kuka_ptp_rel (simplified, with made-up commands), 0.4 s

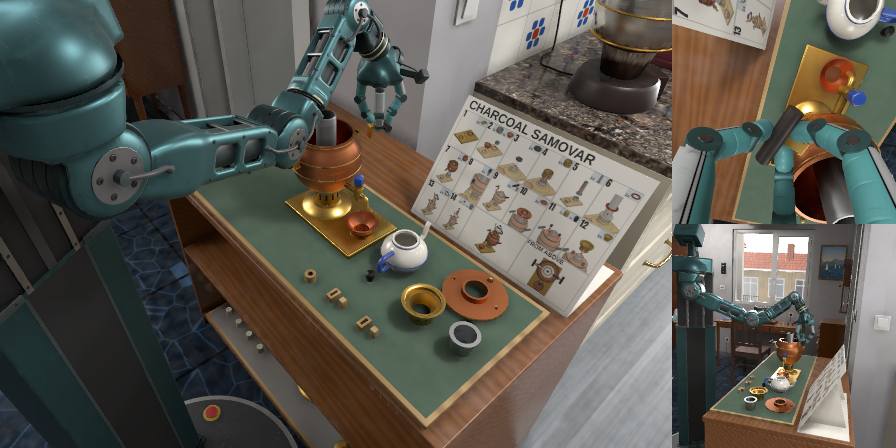R joints -79 61 66 -22 -91 -156, 243 586 249, 4 0 -100, -69 -73 -2, 16, tips 0 -20 152, 13 8 151, -12 7 151. Torso joints 633. Base. Camera 475 -305 778, -26 70 -67, 94 35 0

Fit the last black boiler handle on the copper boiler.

PTP_REL {A1 -3.67, A2 4.99, A3 -13.10, A4 3.92, A5 8.99, A6 -3.58}
GRIP(1.0)
